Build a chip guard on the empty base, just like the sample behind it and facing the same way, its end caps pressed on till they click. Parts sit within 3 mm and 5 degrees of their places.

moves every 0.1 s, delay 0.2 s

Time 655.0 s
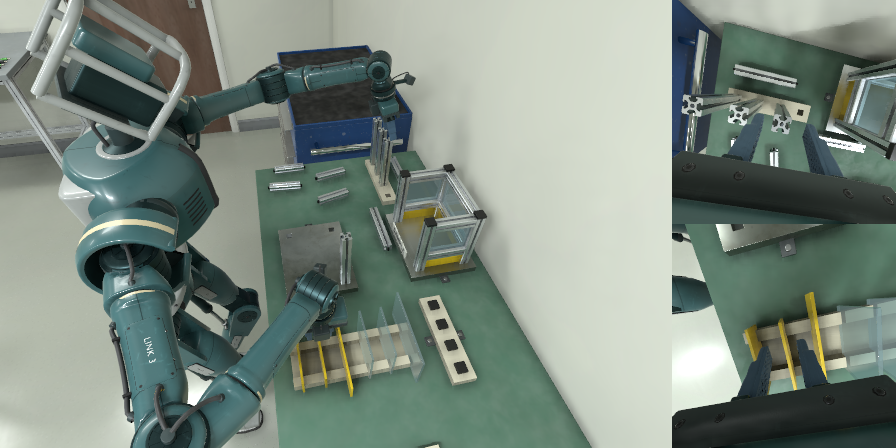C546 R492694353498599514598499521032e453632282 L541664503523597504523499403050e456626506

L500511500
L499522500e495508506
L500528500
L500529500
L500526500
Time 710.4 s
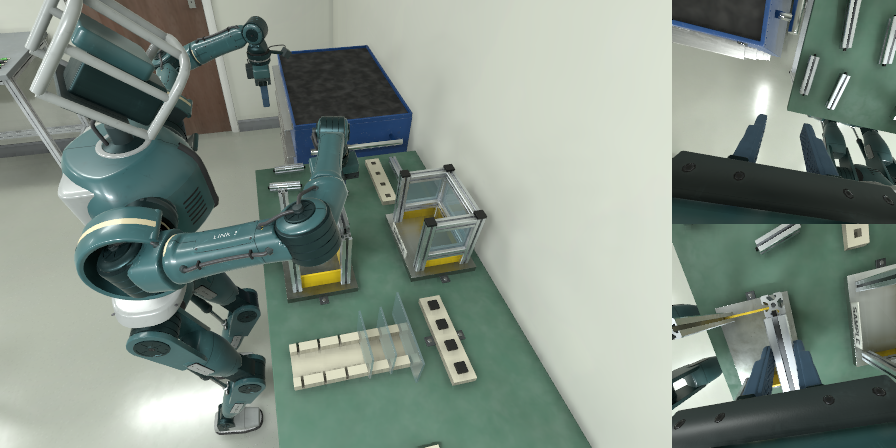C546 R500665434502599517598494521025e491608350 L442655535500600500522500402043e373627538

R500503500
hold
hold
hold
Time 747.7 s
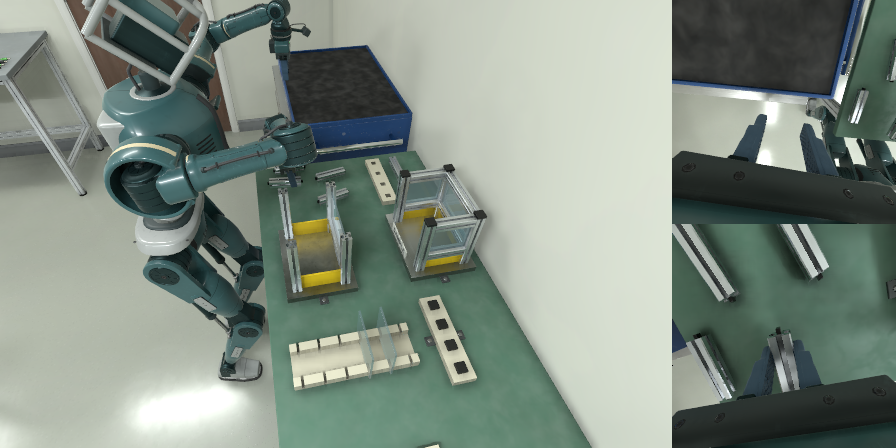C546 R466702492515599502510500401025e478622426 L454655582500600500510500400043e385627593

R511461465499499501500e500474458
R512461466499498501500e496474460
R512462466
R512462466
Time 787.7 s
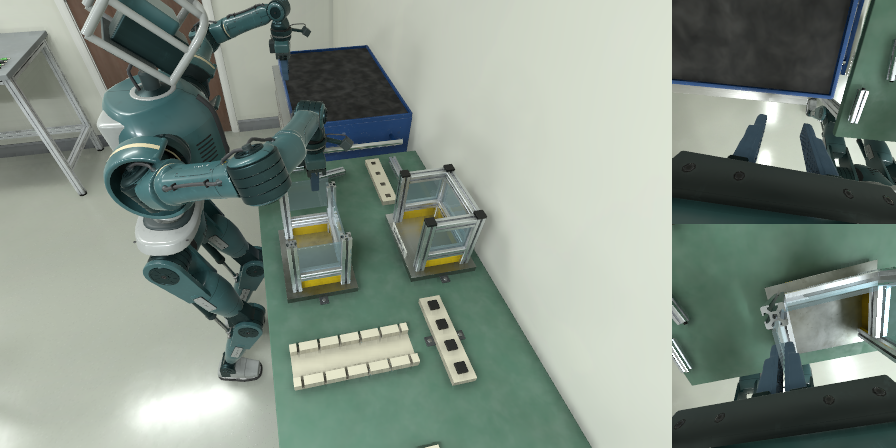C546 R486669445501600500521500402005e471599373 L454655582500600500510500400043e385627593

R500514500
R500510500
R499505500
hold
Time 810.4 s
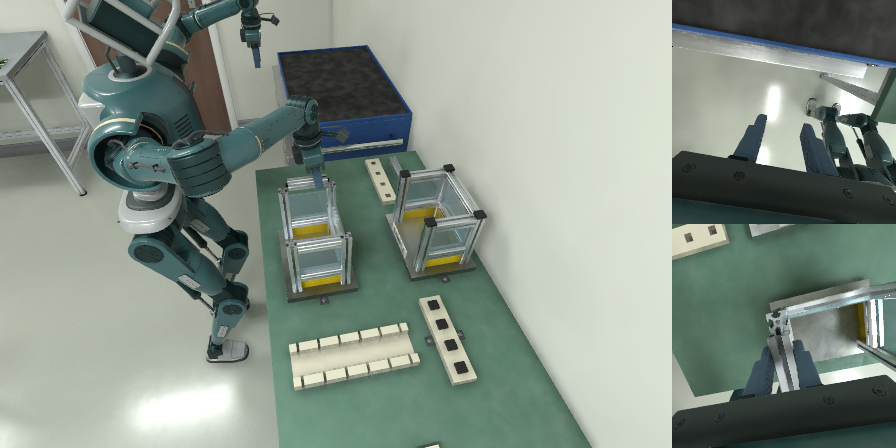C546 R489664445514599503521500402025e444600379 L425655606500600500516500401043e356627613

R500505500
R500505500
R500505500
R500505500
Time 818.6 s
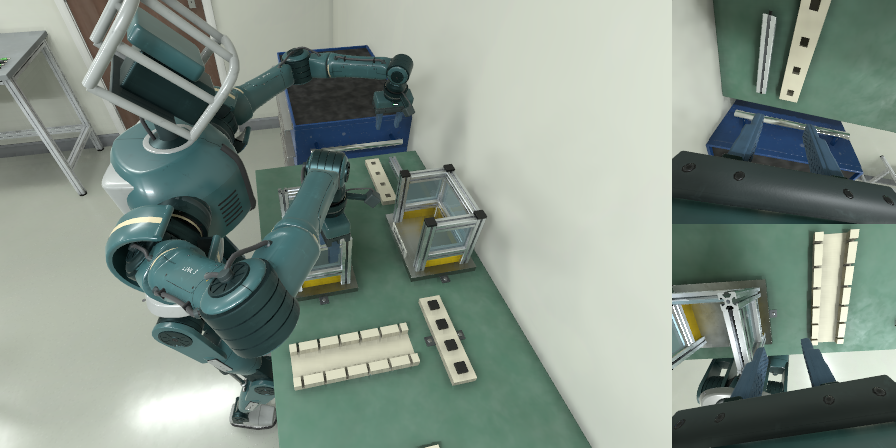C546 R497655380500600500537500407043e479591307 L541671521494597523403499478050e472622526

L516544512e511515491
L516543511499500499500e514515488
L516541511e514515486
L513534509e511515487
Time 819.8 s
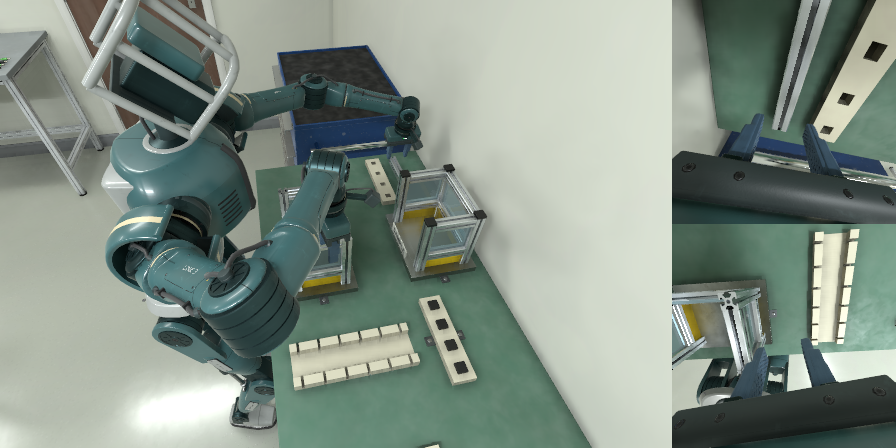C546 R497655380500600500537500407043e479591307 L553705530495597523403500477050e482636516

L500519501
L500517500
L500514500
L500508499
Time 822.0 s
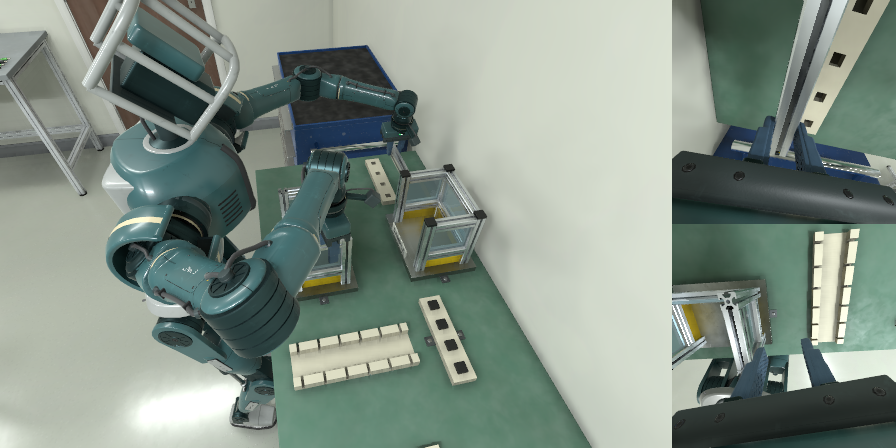C546 R497655380500600500537500407043e479591307 L548694522495597523403501477025e478632521

L483457471500500501500e495483503
L483457472
L483457471
L483459470e501480496
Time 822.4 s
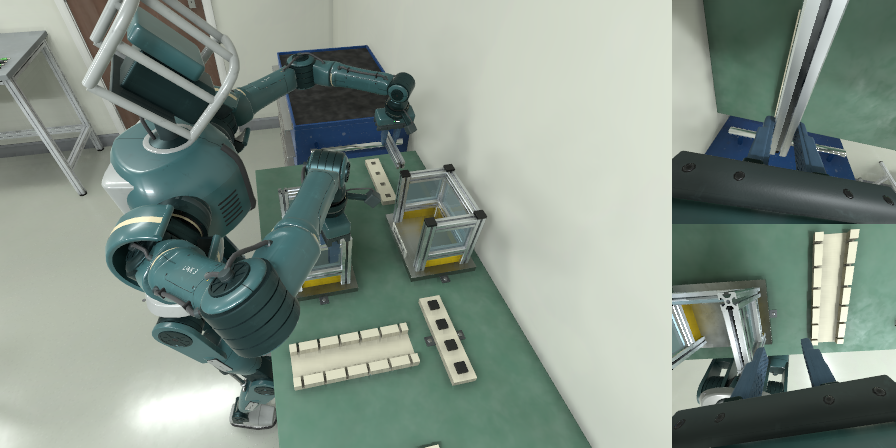C546 R497655380500600500537500407043e479591307 L541675509495597523403500477025e475624524

L480472464e501474494
L476486458e500476494
L474495455e503482492
L474500453e505484490
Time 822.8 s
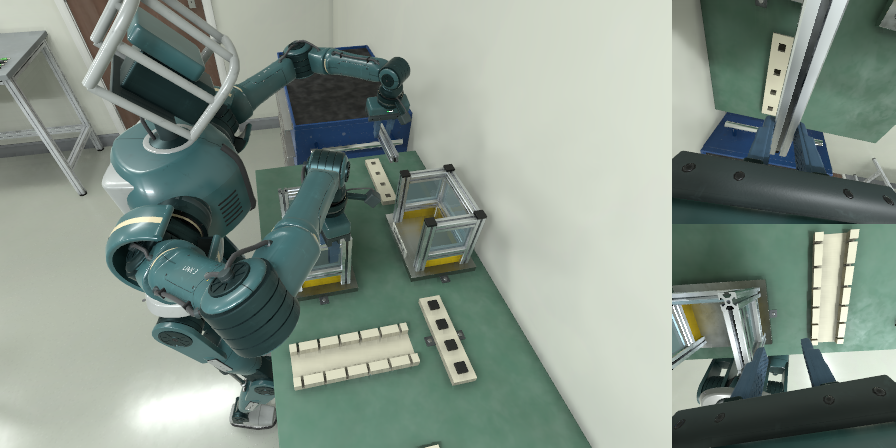C546 R497655380500600500537500407043e479591307 L533660494494597523403500477025e474615523

L474502453
L474502453
L474502452
L474502452
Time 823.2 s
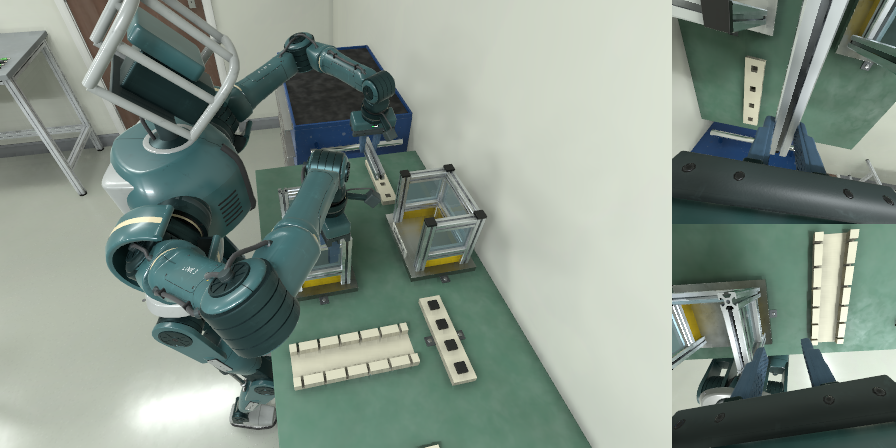C546 R497655380500600500537500407043e479591307 L521660474494597523403499477025e476609519

L473502452e516491475
L473502452e516490472
L474501453e517493469
L476502455e516494468
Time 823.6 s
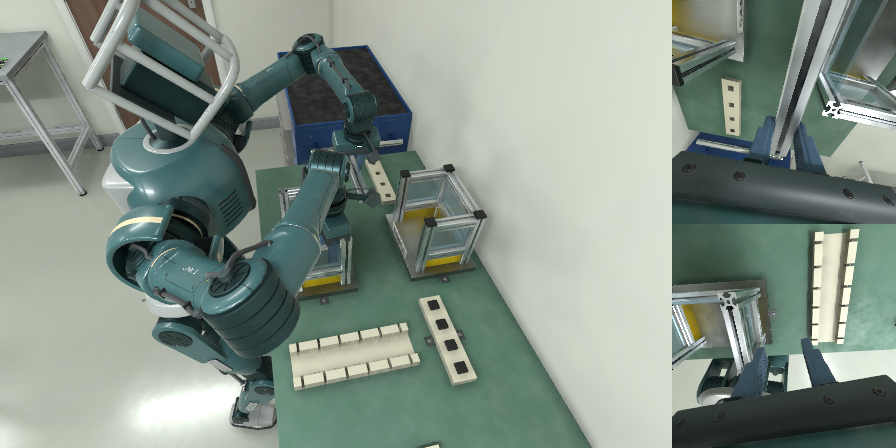C546 R497655380500600500537500407043e479591307 L510661453493597523403499477025e483606510

L482505466e512496474
L489507479
L494506491
hold
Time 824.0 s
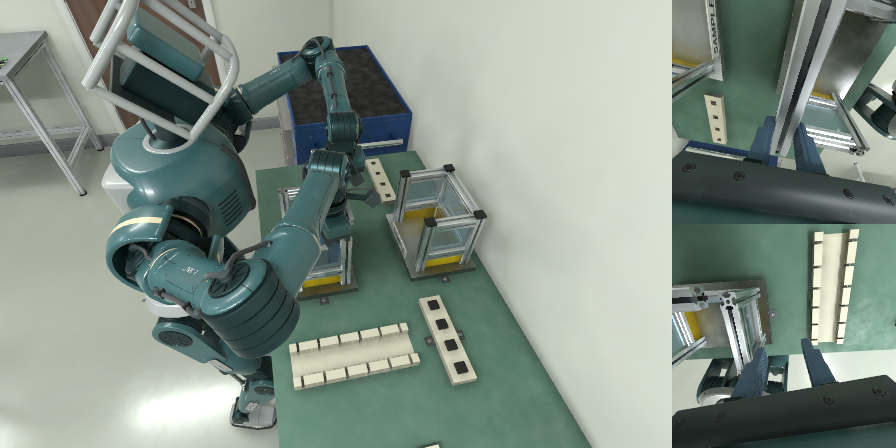C546 R497655379500600500537500407043e479591307 L501662435493597523403498477025e490603497

hold
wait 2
L500501499
L499504499
L499505500
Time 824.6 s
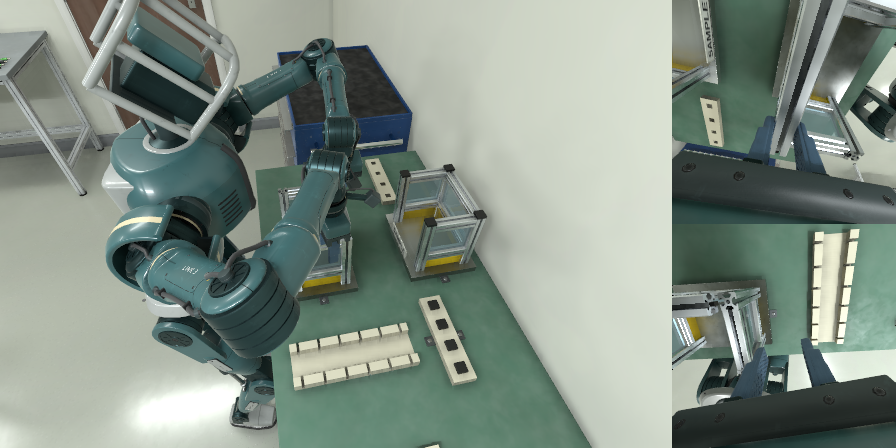C546 R497655380500600500537500407043e479591307 L500663434493597522403498477025e491604495

L500505500
L500505500
L500505500
L500505500
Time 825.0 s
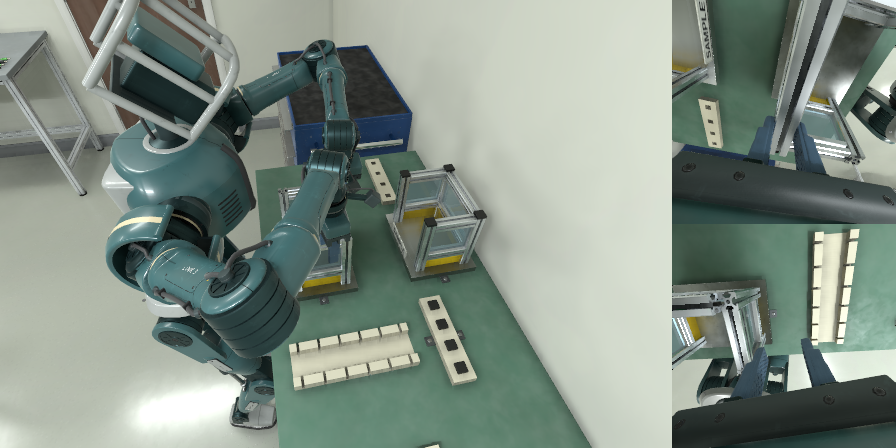C546 R497655380500600500537500407043e479591307 L500665434493597522403498477025e491605495

L500505499
L500504499
L500504499
L500505500
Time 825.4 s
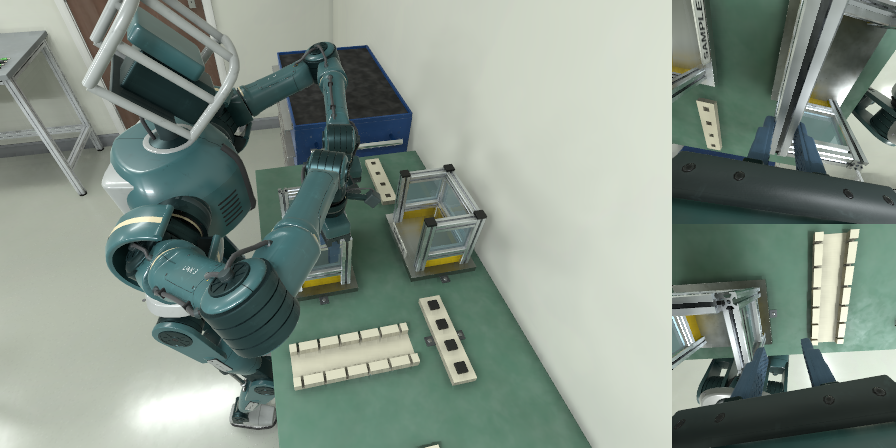C546 R497655380500600500537500407043e479591307 L500668434493597522403498477025e492606494

L500505500
L500505500
L500505500
L500505499
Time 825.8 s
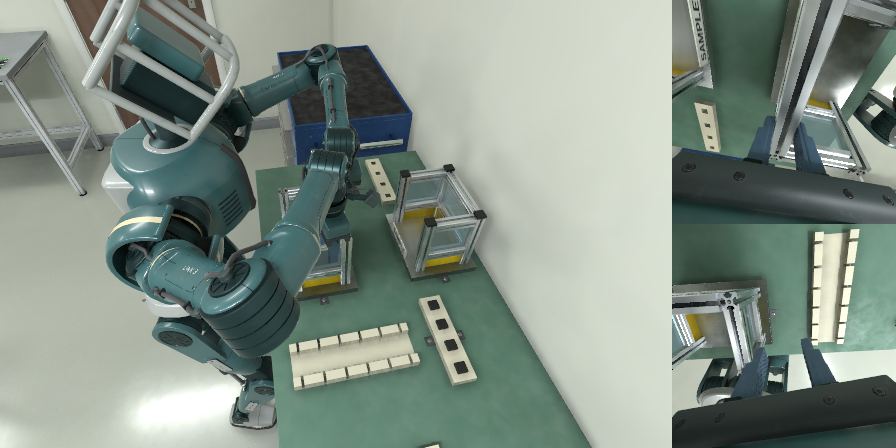C546 R497655380500600500537500407043e479591307 L500670434493597522403498477025e492607494

L500504499
L500502500
hold
hold
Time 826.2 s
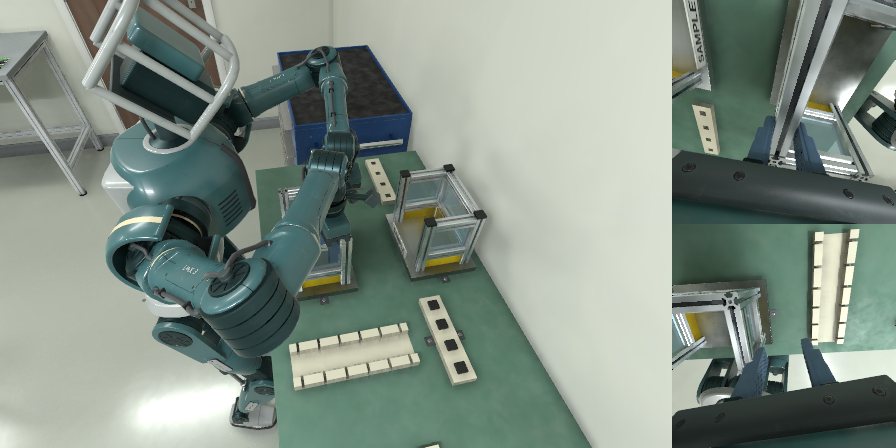C546 R497655380500600500537500407043e479591307 L500672434493597522403498477025e493608494

L500500500
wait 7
L500500500500500500518
hold
hold
hold
R502502500 L500497500
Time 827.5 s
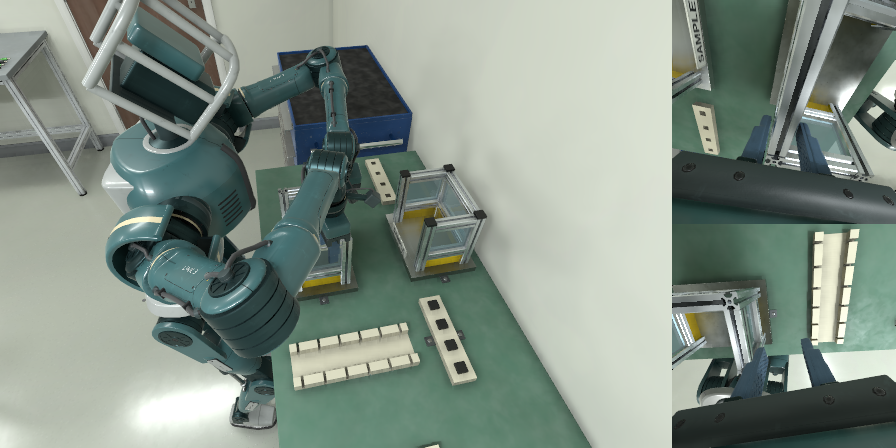C546 R497655380500600500537500407043e479591307 L500672434493597522403498477037e493608494

R512508500500501500500 L500486501
R523516501500502500500 L500476505
R532524501500502500500 L500475520498500500500
R539528501500503500500 L500479537496500499500
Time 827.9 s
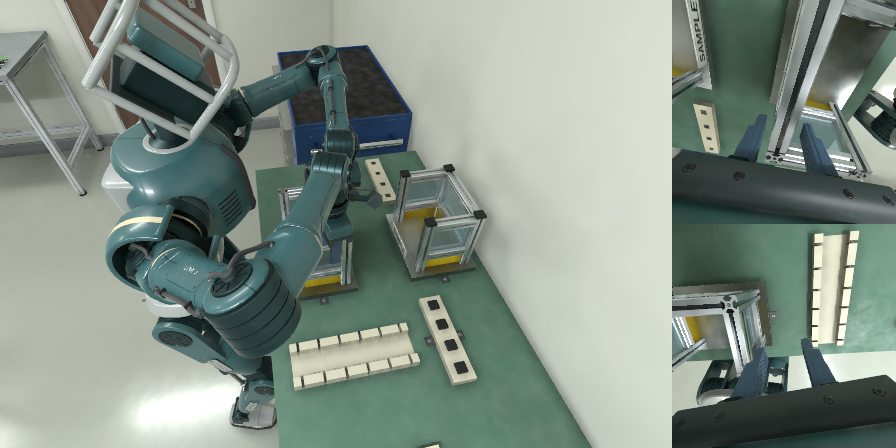C546 R499657380500600500537500407043e480592308 L500669434493597522403498477043e492607495

R542529502500503499500 L501487547495500499500
R542530502500503499500 L501492550495500499500e465507550
R543530501500503499500e517515517 L501494551495500499500e460509548
R543530500500503499500e517516518 L501494550495500499500
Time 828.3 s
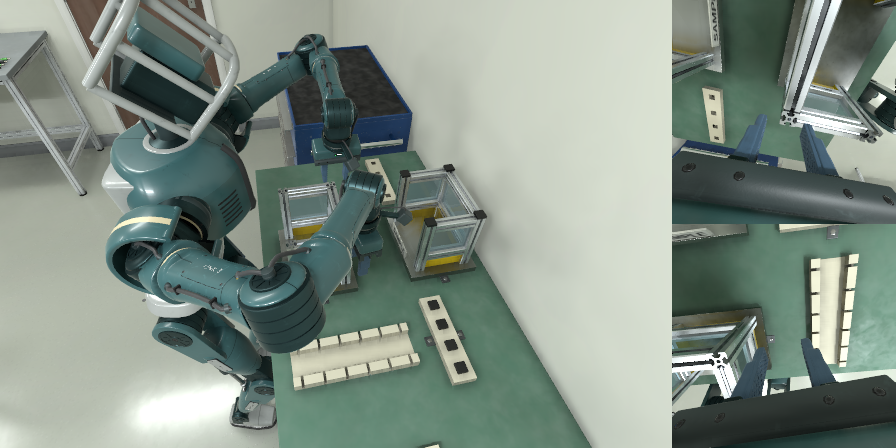C546 R516668380500600500533500406043e487599312 L500660448494598517403498477043e483606510

R543529501500503499500e517519519 L501494551495500498500
R543530501500503499500e516521520 L501494551495500498500
R543530501500503499500 L501494550495500499500
R543529501501503499500 L501495547496500499500
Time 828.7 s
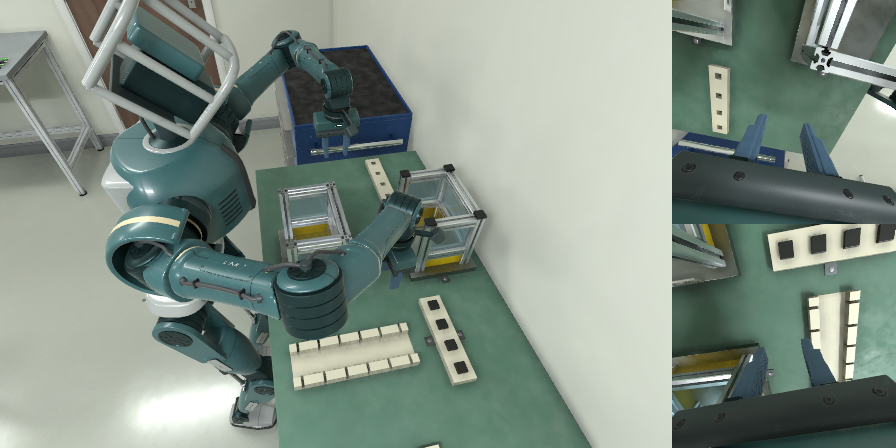C546 R535681381500600500528500404043e495607320 L500658471497600508403499477043e464611530

R542529501501503499500 L501496538497500499500
R540528501500503499500 L500497528498500500500
R533522501500503499500 L500498514499500500500
R524515501
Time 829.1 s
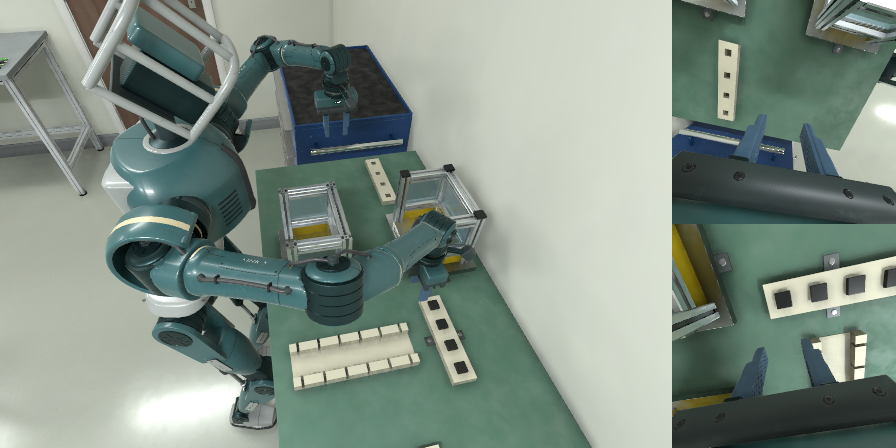C546 R553694381500600501524501403043e502618331 L500655491500600501403500477043e447618539

R512507501
hold
hold
hold
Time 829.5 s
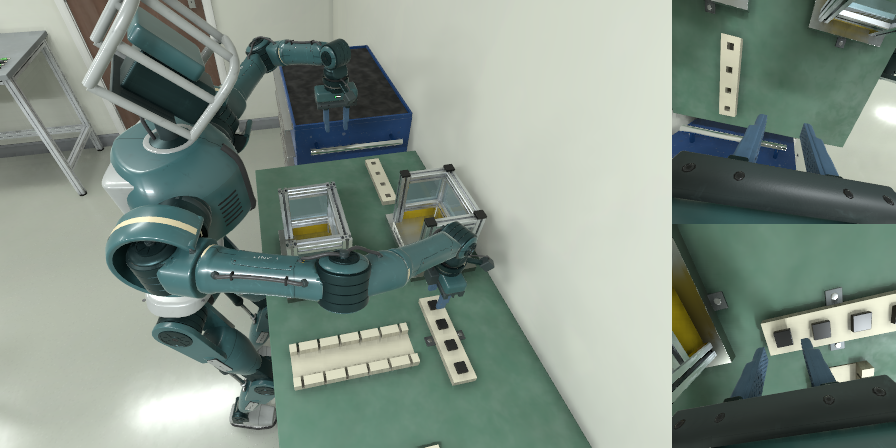C546 R564701382500600501521501402043e504627340 L500655495500600500403500477043e445619540

R501510500
R501520500
R501522500
R500517500
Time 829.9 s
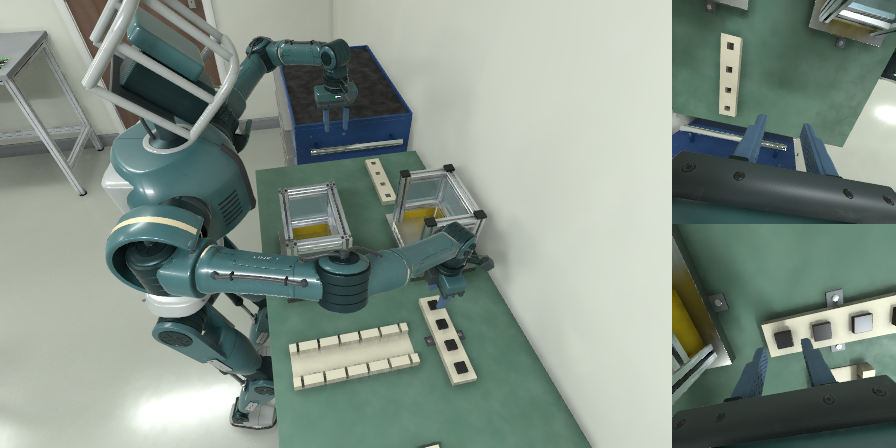C546 R564703382501600501521501402043e504627341 L500655495500600500403500477043e445619540

R500510500
hold
hold
R500499500500500500460
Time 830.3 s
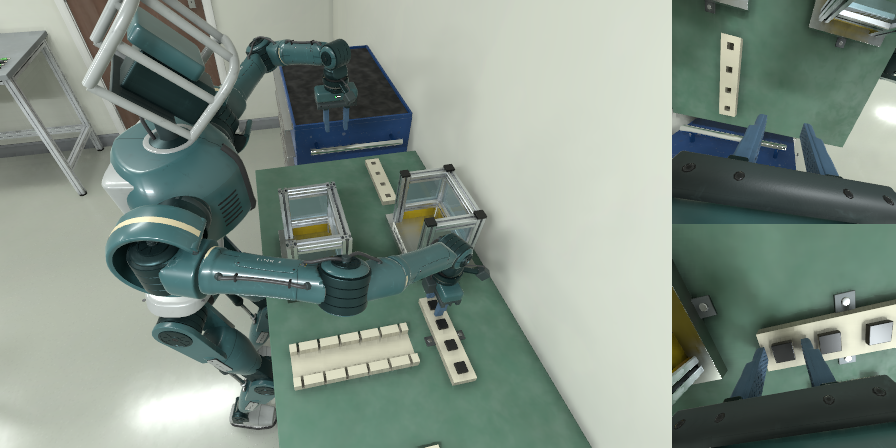C546 R564710382500600501521501402043e504632342 L500655494500600500403500477043e445619540

R500499500500500500460
R500500500500500500462
hold
hold
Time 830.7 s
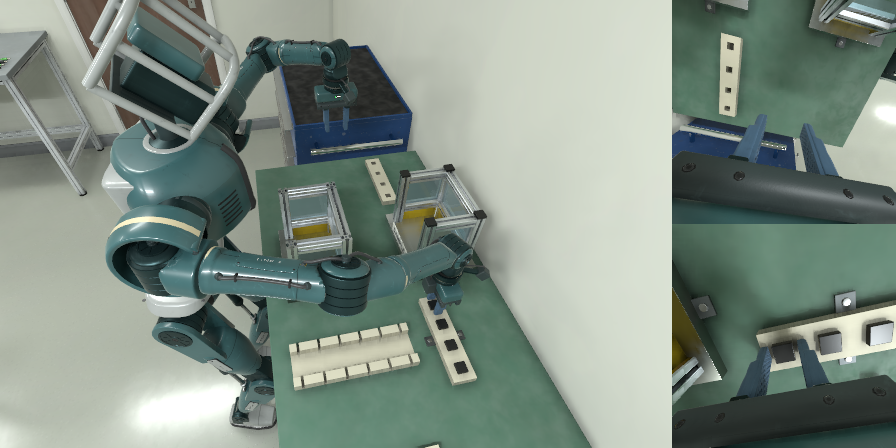C546 R564710382501600501521501402029e504632342 L500655494500600500403500477043e445619540

hold
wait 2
R498488501
R495475501
R482468502 L500500500
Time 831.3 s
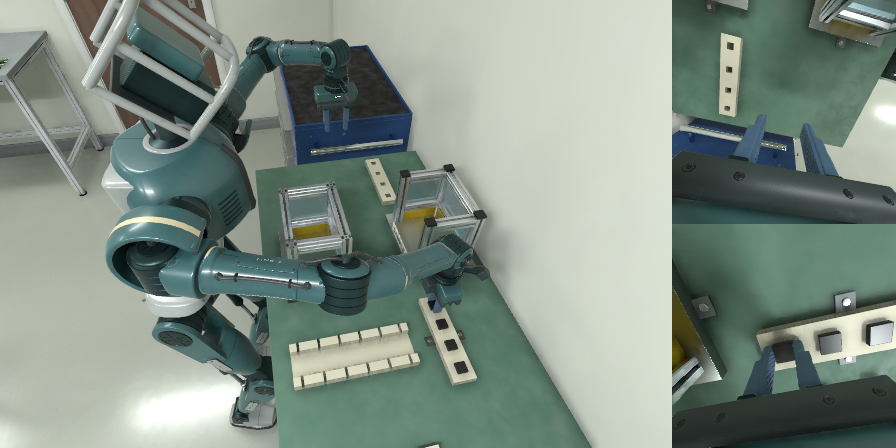C546 R564710382500600501521500402024e504632342 L500655494500600500403500477043e445619540

R469467504
R462467505e490466475
R460467505
R460467505
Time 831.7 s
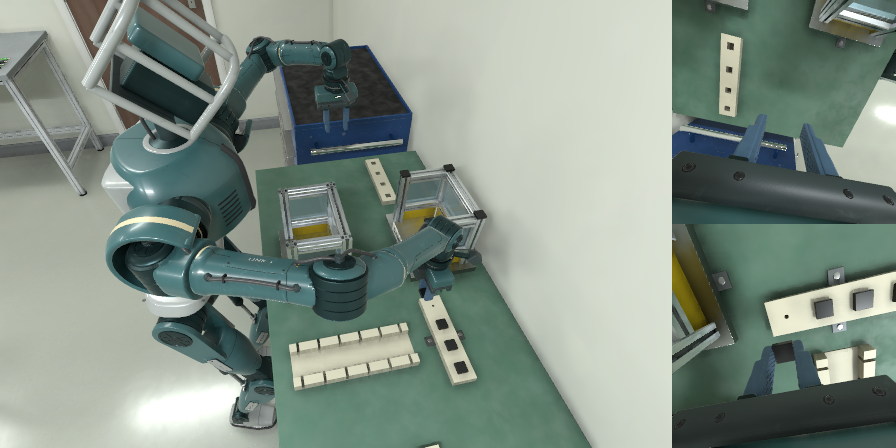C546 R555696383501600501521500402024e503622334 L500655494500600500403500477043e445619540

R460467505
R460468505
R460468505
R460467506
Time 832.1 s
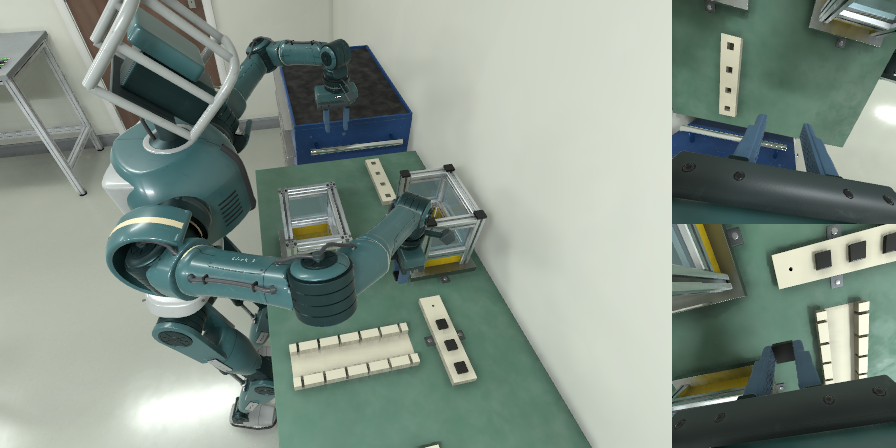C546 R537681385502600500521500402024e497608325 L500655494500600500403500477043e445619540

R460468506
R459470506e486478493
R457474506e485478494
R453482506
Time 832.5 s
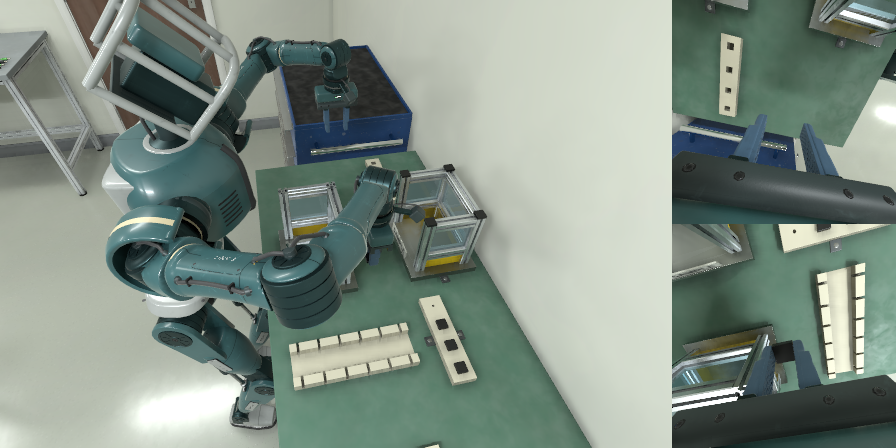C546 R519668387502600500521500402024e491599320 L500655494500600500403500477043e445619540

R450491507
R449496507
R449499507
R449499507e494485507
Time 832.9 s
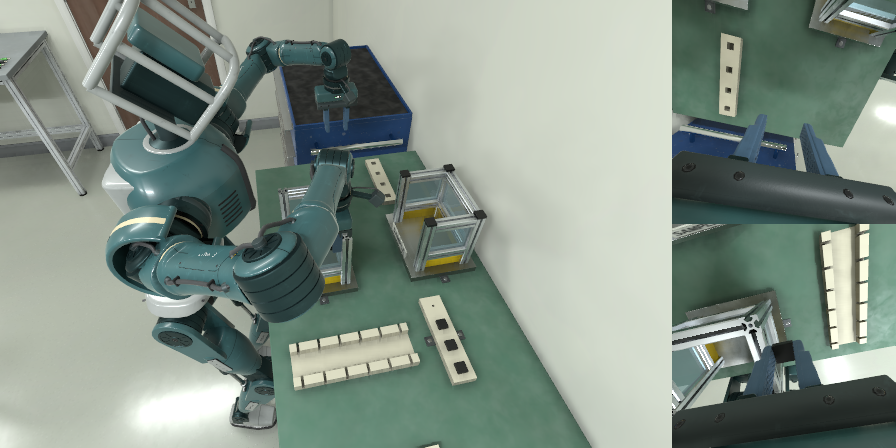C546 R498661390502600500521500402024e485591317 L500655494500600500403500477043e445620540

R451499507e494483511
R461500506
R473500504
R486500502
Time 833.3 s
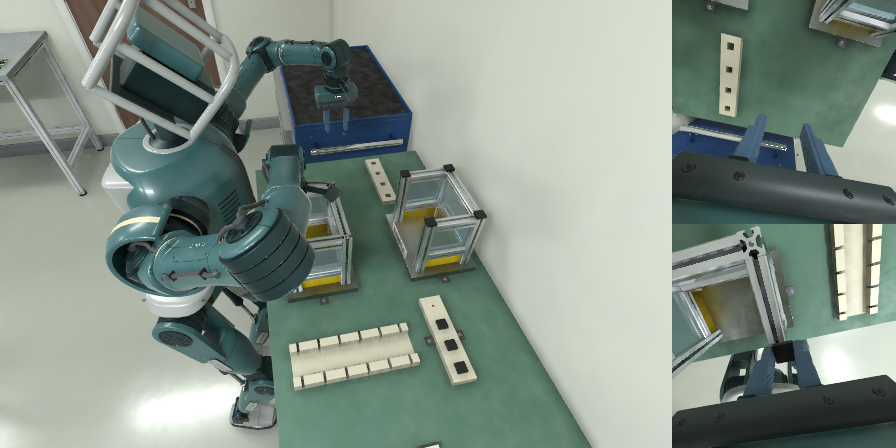C546 R477661392502600500522499402024e482584320 L500655494500600500403500477043e445619540

hold
hold
hold
hold
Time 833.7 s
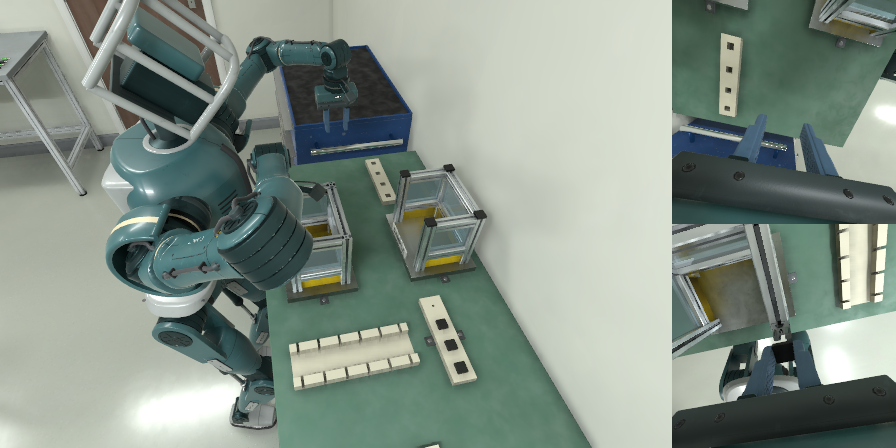C546 R471661393501600500522500402024e482582322 L500655494500600500403500477043e445619540

hold
R501501501
R503502501
R504503501
R504503501
R504503501
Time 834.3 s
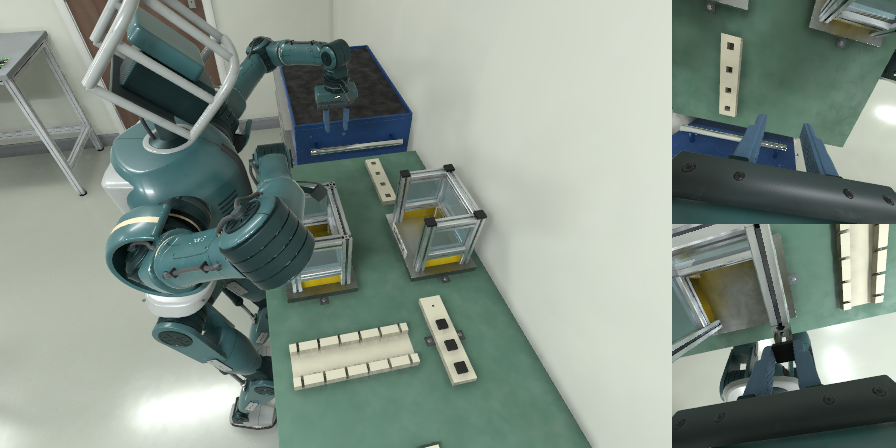C546 R472662393501600500521500402024e482583323 L500655494500600500403500477043e445619540

R505502501
R505502501
R504503501
R503504501
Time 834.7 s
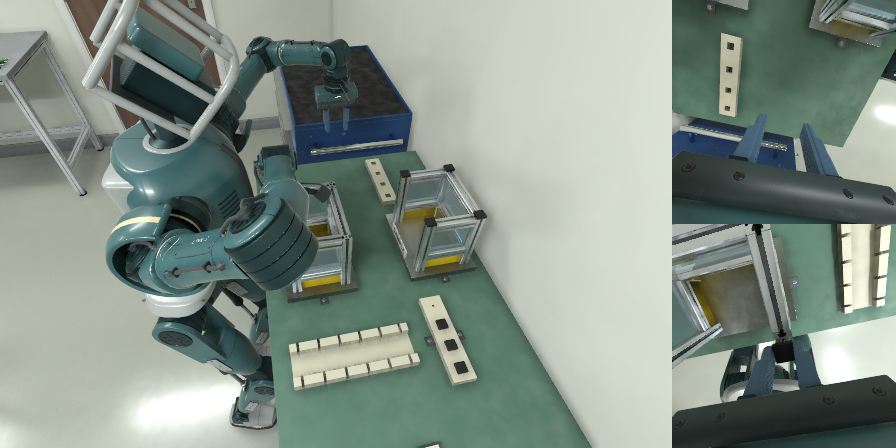C546 R474663394501600500521500402024e483584323 L500655494500600500403500477043e445619540

R502504500
R501504500
R500505500
R500505500
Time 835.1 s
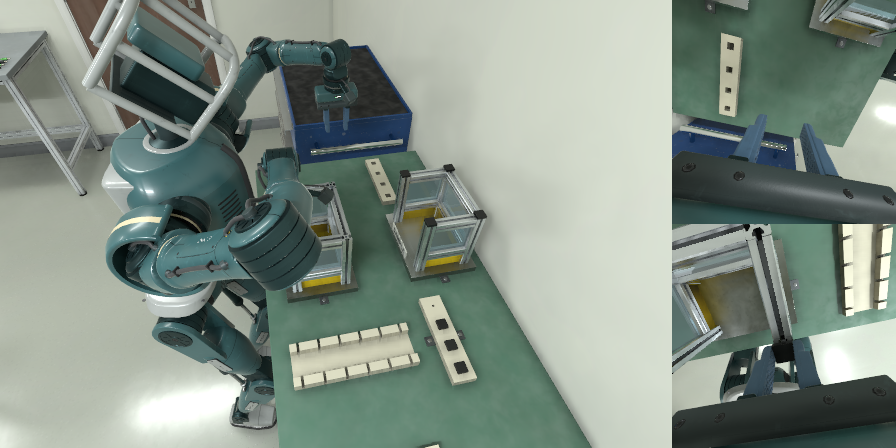C546 R475664394501600500521500402024e484584324 L500655494500600500403500477043e445619540

R500505500
R500505500
R499506500
R500500500
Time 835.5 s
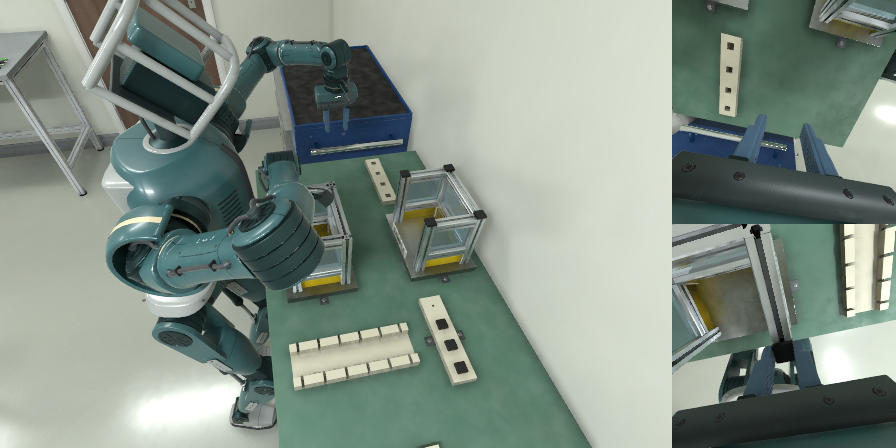C546 R476666394501600500522500402024e485585324 L500655494500600500403500477043e445619540

hold
R500500500
hold
hold
hold
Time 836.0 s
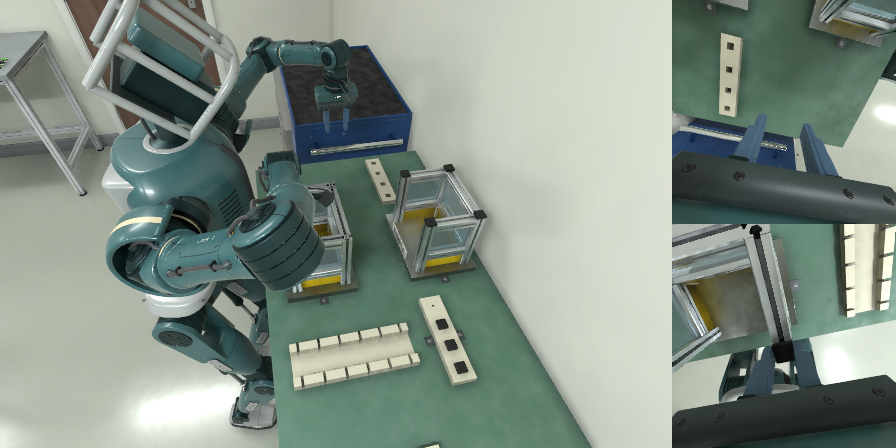C546 R476666394501600500522500402024e485585324 L500655494500600500403500477043e445619540

R500500500500500500519
R499500500
hold
hold
R501499500
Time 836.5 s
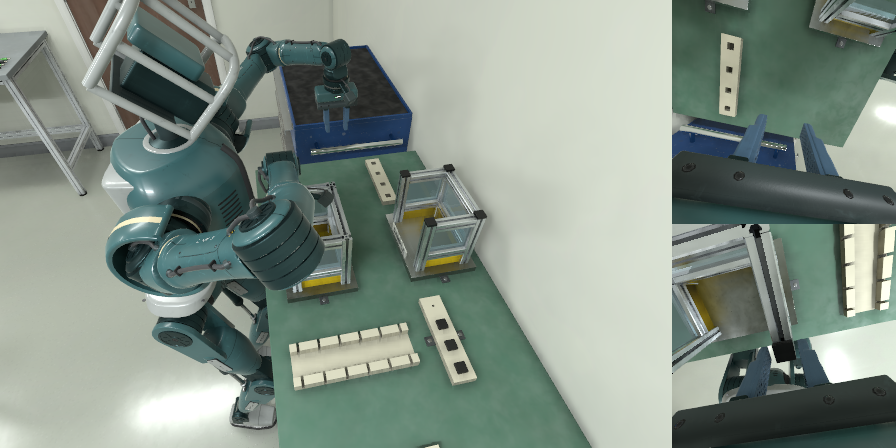C546 R475666394501600500522500402039e485585324 L500655494500600500403500477043e445619540

R504489499500499500500
R508480498500496500500
R520484494500490500500
R532495490500485500500
